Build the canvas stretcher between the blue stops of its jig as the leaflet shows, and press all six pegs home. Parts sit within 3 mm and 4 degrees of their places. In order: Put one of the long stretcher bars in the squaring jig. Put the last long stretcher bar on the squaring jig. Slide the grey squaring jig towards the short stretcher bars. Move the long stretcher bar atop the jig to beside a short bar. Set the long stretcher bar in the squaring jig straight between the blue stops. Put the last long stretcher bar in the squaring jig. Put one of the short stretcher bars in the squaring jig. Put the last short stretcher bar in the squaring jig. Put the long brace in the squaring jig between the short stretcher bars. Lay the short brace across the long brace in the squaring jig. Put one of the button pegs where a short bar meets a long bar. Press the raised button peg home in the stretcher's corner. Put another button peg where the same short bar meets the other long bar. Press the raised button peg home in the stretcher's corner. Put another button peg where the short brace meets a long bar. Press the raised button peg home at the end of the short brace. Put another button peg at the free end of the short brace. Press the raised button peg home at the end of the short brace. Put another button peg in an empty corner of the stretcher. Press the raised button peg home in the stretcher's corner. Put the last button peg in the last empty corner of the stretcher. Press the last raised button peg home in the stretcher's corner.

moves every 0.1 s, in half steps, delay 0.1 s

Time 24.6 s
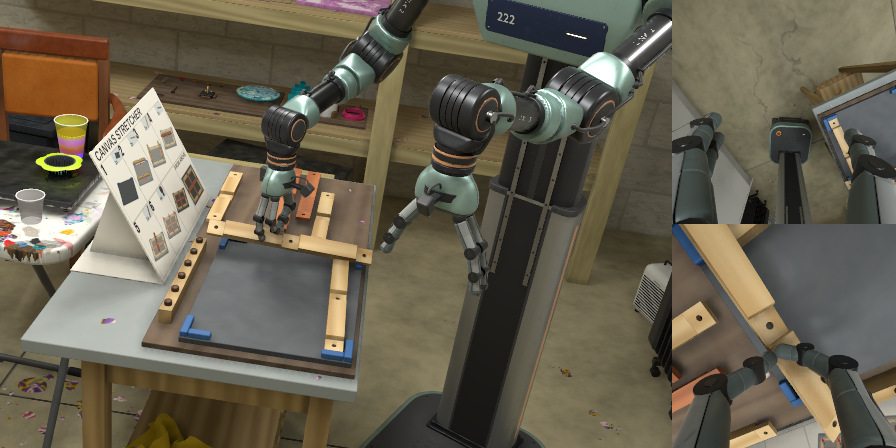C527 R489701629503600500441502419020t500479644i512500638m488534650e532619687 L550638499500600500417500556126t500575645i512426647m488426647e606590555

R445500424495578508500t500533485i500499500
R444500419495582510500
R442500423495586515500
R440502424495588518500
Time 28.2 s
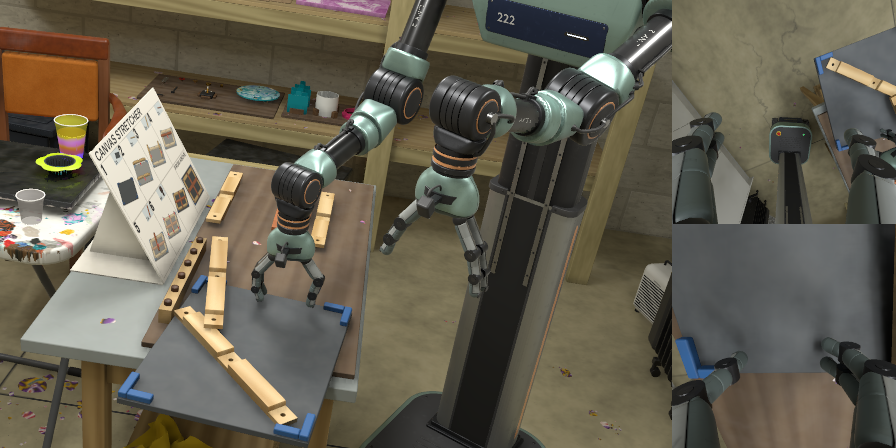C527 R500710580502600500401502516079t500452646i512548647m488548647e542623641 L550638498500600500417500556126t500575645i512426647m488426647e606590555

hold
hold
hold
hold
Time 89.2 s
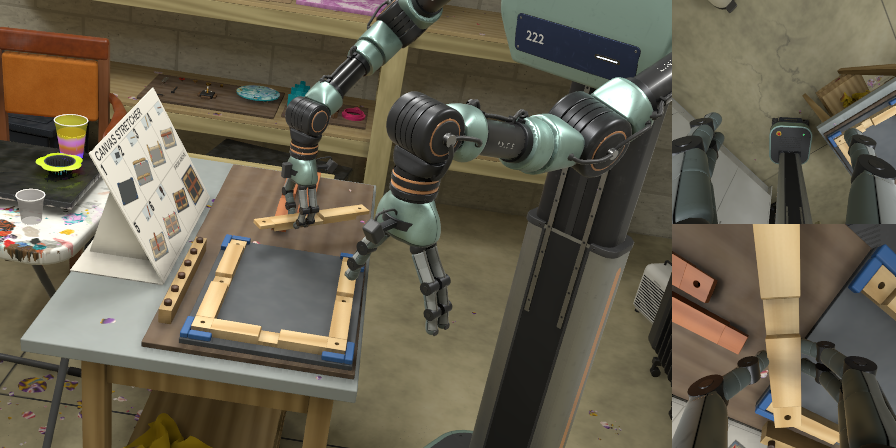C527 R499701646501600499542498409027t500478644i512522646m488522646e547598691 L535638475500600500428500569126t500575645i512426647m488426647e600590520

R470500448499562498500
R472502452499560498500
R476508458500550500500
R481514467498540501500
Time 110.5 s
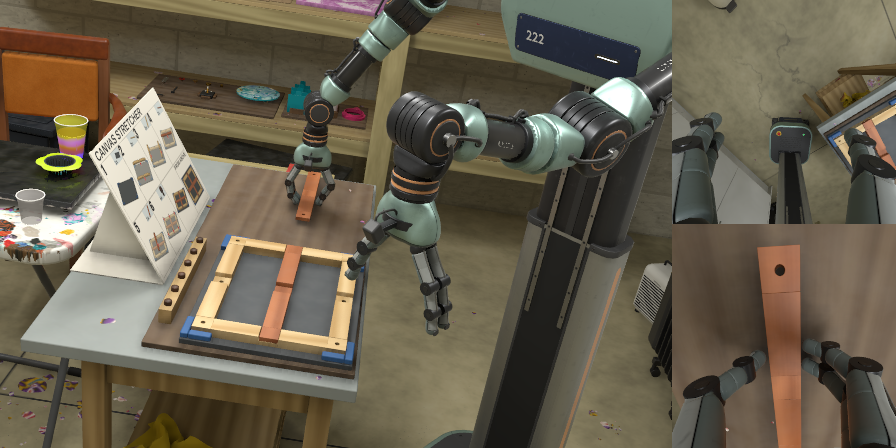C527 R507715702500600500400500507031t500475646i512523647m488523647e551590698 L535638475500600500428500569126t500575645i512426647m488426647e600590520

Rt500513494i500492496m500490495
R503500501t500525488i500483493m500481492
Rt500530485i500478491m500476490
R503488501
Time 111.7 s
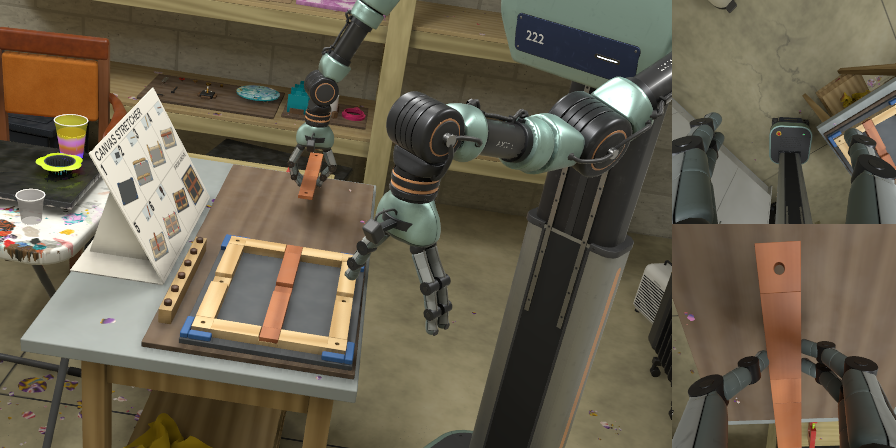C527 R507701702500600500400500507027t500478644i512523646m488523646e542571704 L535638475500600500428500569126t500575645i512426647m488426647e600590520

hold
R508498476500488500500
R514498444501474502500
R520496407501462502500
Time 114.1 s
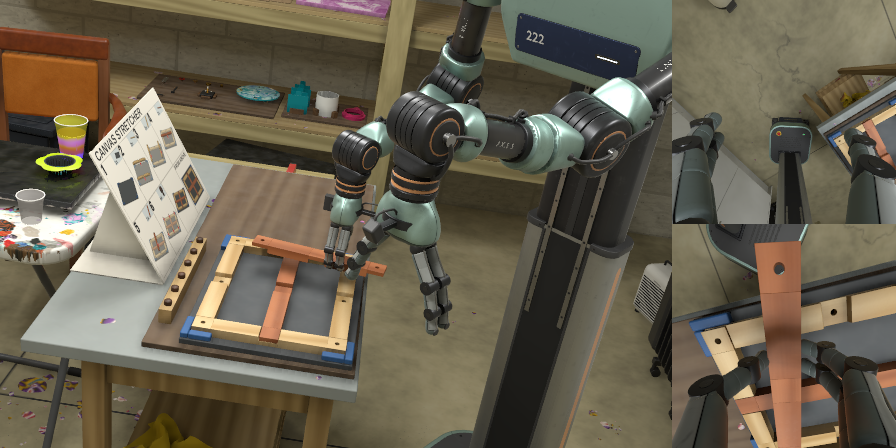C527 R524702609498600499474498403027t500478644i512523646m488522646e577621667 L535638475500600500428500569126t500575645i512426647m488426647e600590520

B504494511
R501498502 B511485529
B518476546
B522471553
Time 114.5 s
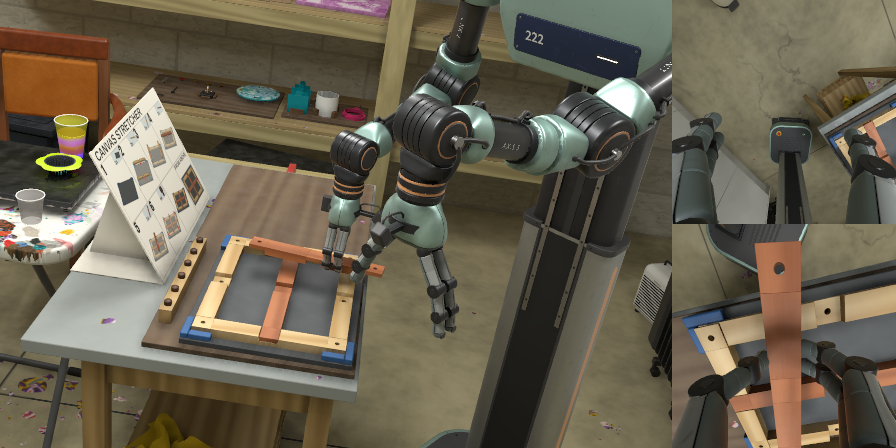C527 R521701604498600499480498402027t500478644i512523646m488522646e566621663 L539637471500600500424500565126t500575645i512426647m488426647e599590519

B521473549
B515480536
B507491517
hold
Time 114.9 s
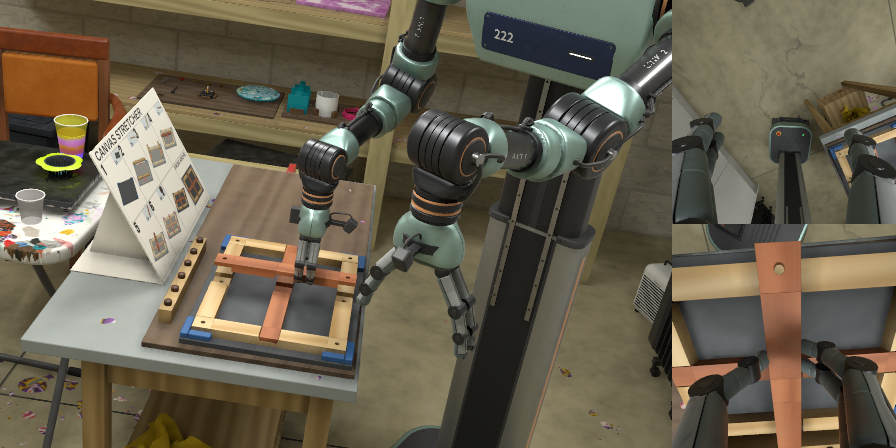C527 R507702591499600499492498400027t500478644i512523646m488522646e549621658 L541639461501600500417501556126t500575645i512426647m488426647e598590518

hold
hold
hold
hold
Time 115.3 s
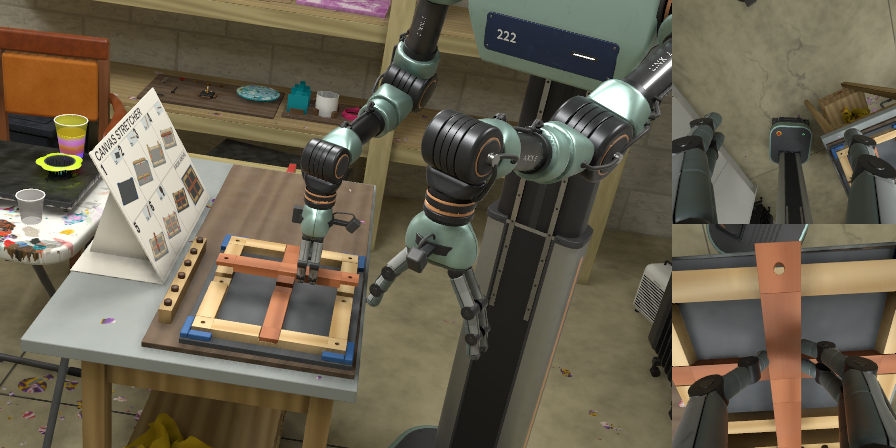C527 R510701592498600498492498400027t500478644i512523646m488522646e550621658 L545637462500600500417500556126t500575645i512426647m488426647e599590517

hold
hold
hold
hold
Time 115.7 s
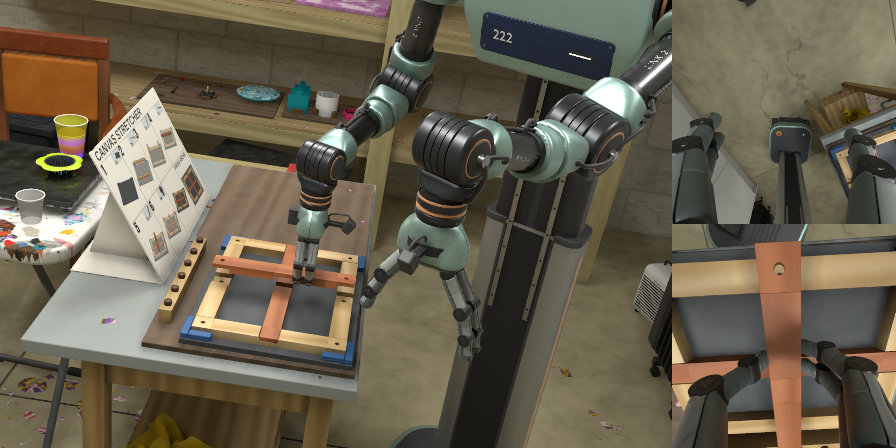C527 R508702592499600498492498400027t500478644i512523646m488522646e550621658 L542638461501600500417501556126t500575645i512426647m488426647e598590518

hold
R502508499
R499516498
R499518498
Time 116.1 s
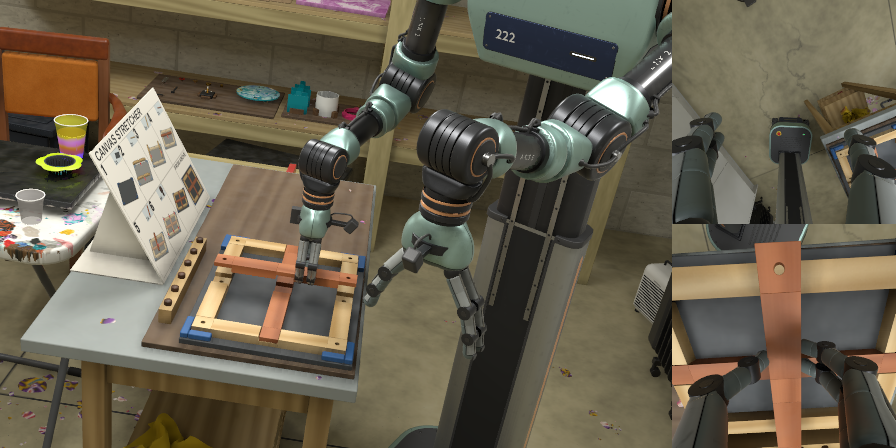C527 R509703592498600498492498400027t500478644i512523646m488522646e550621657 L543638461500600500417500556126t500575645i512426647m488426647e598590517

R502514499
R504510502
R504506502
R503504501t500528487
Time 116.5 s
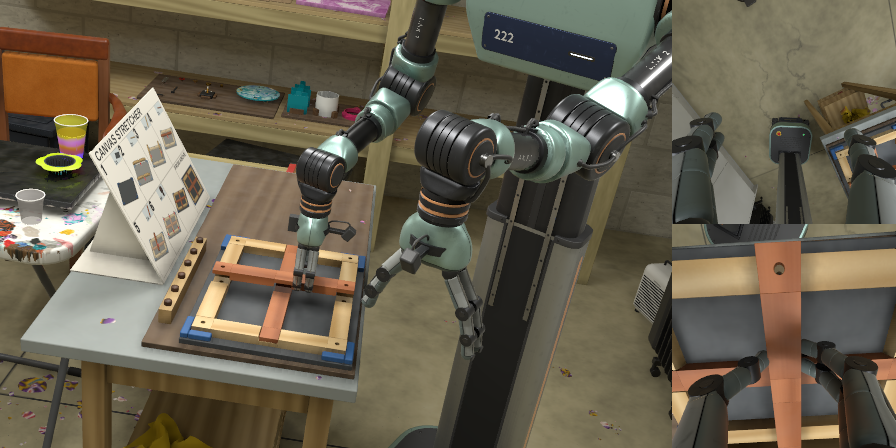C527 R509706592498600498492498400027t500478644i512523646m488522646e551622656 L543638461500600500417500556126t500575645i512426647m488426647e598590518

hold
hold
hold
hold
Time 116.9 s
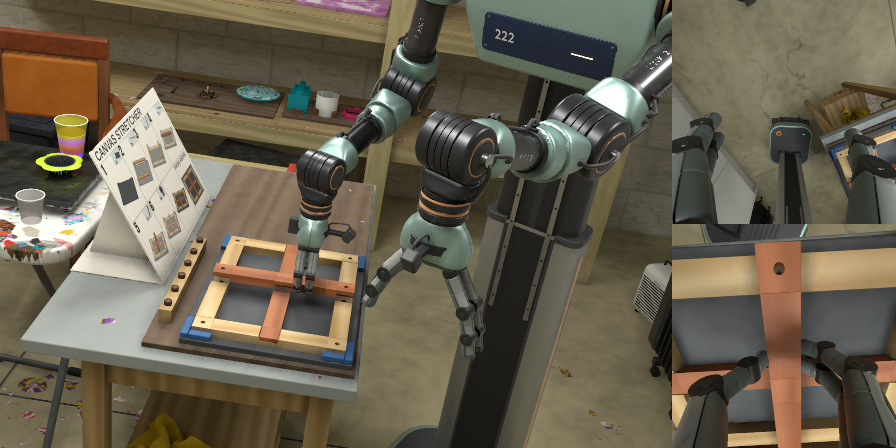C527 R509707591498600498492498400027t500478644i512522646m488522646e551622655 L543638461500600500417500556126t500575645i512426647m488426647e598590517

R501502502
R500506504501500502500
R501510502
R503510501 L503498501
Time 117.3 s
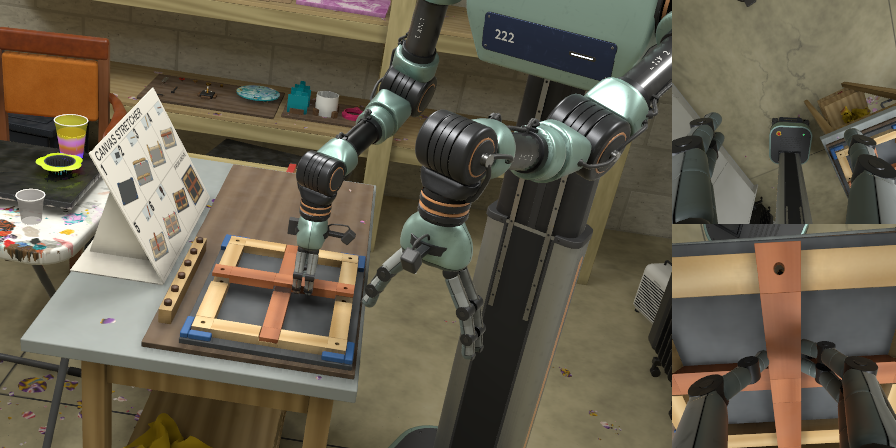C527 R508708592498600499492499400027t500478644i512522646m488522646e551622655 L543638461500600500417500556126t500575645i512426647m488426647e598590518

R503510501
R500508500
R500508500
R503510501
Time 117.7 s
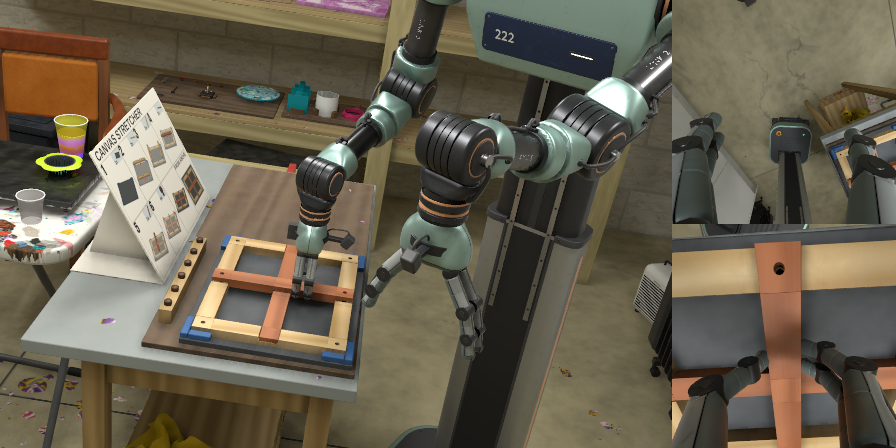C527 R508710592498600499492499400027t500478644i512522646m488522646e551623654 L543638461500600500417500556126t500575645i512426647m488426647e598590517

R503510501
R503510501
R503508501
R503508501
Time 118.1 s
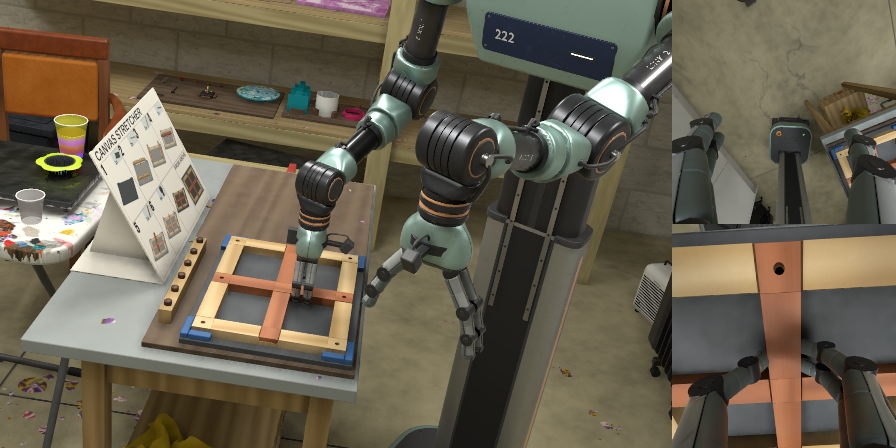C527 R508713592498600499492499400027t500478644i512522646m488522646e551623653 L543638461500600500417500556126t500575645i512426647m488426647e598590517

hold
R501498502
hold
hold
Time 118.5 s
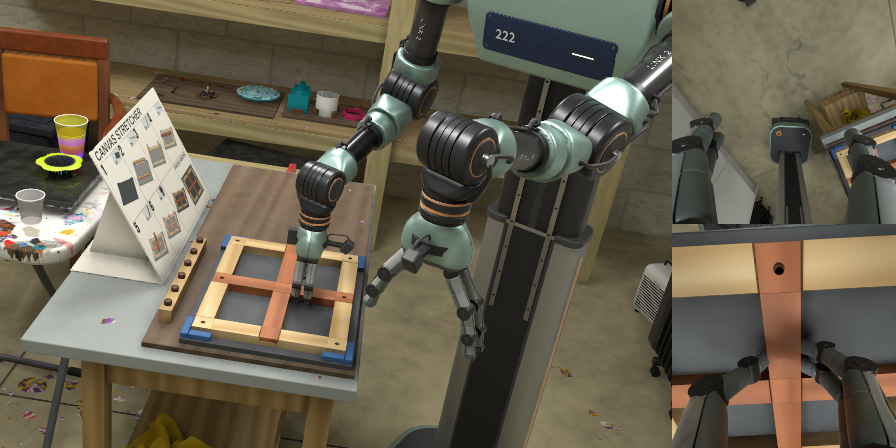C527 R508713592498600499492499400027t500478644i512522646m488522646e551623653 L543638461500600500417500556126t500575645i512426647m488426647e598590517

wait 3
Rt500522491i500481493m500479492
R501500502t500508498i500493498m500493498
Rt500499500i500501500m500501500
R501498502t500498500i500502500m500502500
R501490502t500497500i500503500m500503500
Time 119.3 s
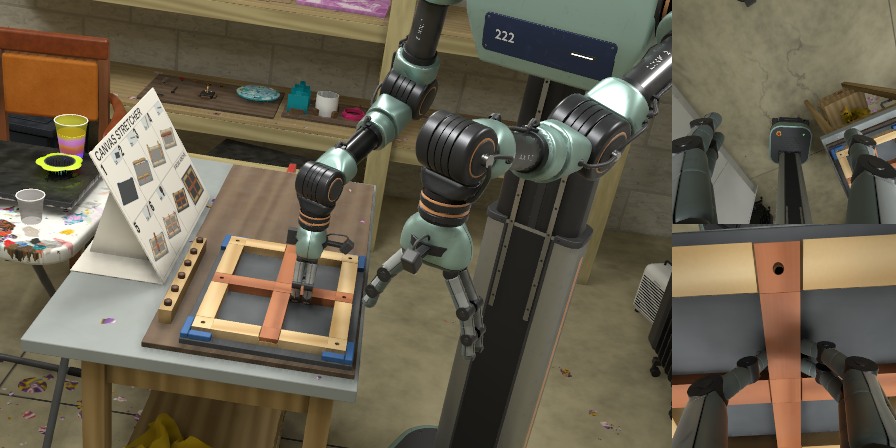C527 R508712592498600499492499400031t500476645i512524646m488524646e551623653 L543638461500600500417500556126t500575645i512426647m488426647e598590517

R501480502t500497500i500503500m500503500
R503464501
R504454500t500498500i500502500m500503500
R503466501t500498500i500502500
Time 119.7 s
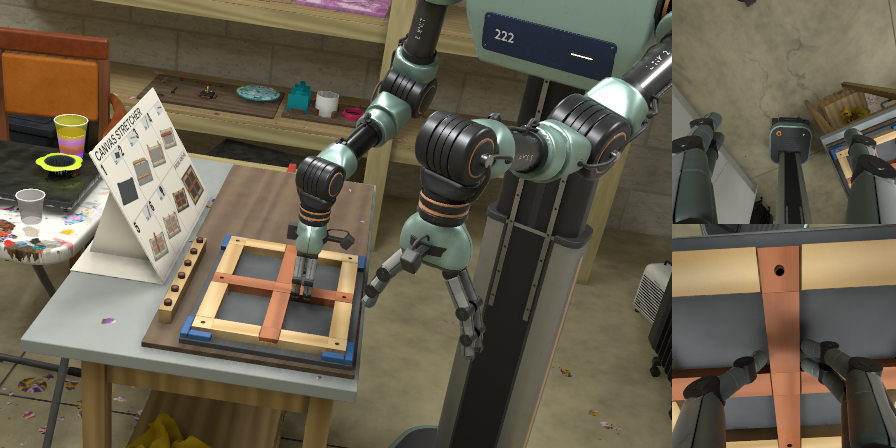C527 R508707592498600499492499400037t500473645i512527646m488527646e551622655 L543638461500600500417500556126t500575645i512426647m488426647e598590517

hold
hold
Rt500499501i500501501
hold
hold
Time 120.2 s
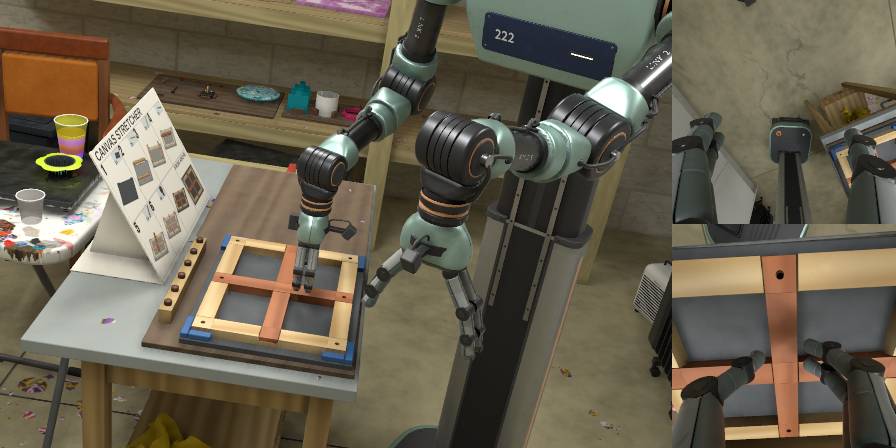C527 R508705592498600499492499400041t500470646i512529647m488529646e551622656 L543638461500600500417500556126t500575645i512426647m488426647e598590517

R502498499
hold
R502500499
hold
hold
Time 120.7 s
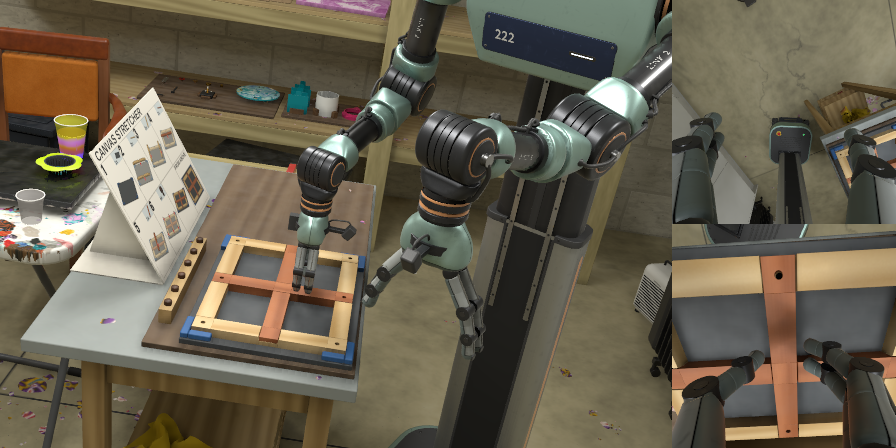C527 R508705591498600499492499400041t500470646i512529647m488529646e551622656 L543638461500600500417500556126t500575645i512426647m488426647e598590517

hold
Rt500497501i500502501m500503501
Rt500487503i500513503m500513503
Rt500473504i500528503m500529504
Rt500462500i500534500m500534501
Ri500532497m500532497
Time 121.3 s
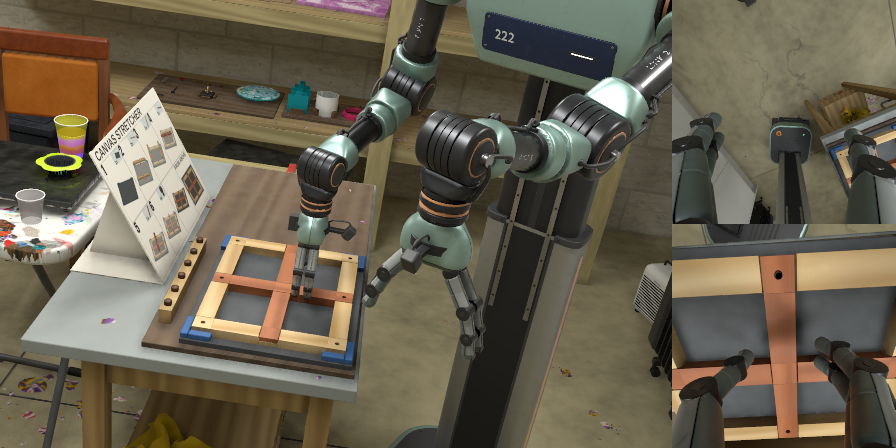C527 R508705591498600499492499400092t500445650i512554651m488554651e551622656 L543638461500600500417500556126t500575645i512426647m488426647e598590517

Rt500482496m500520496
Rt500490497
hold
Rt500497499
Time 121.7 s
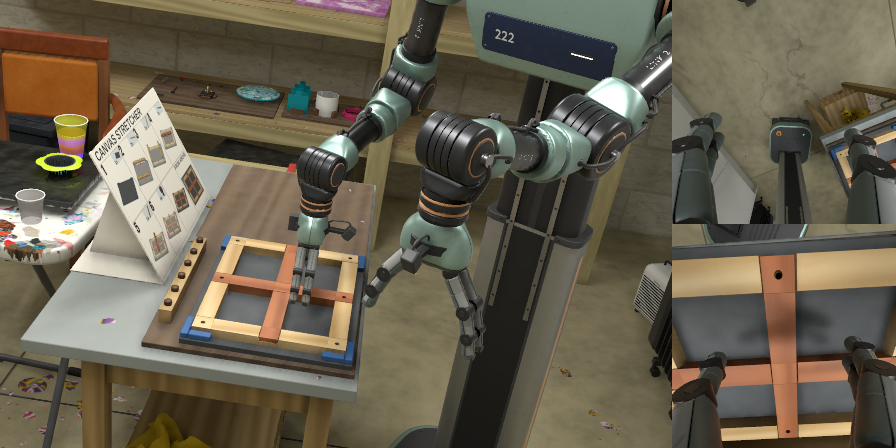C527 R508705591498600499492499400126t500425646i512573647m488573647e551622656 L543638461500600500417500556126t500575645i512426647m488426647e598590517

R491492508500504500500t500509499i500493499m500492499
R472484523500508500500t500513500i500489500m500488500
R446484541500514500500i500490499
R417490559499522498500t500509499i500490499m500490499
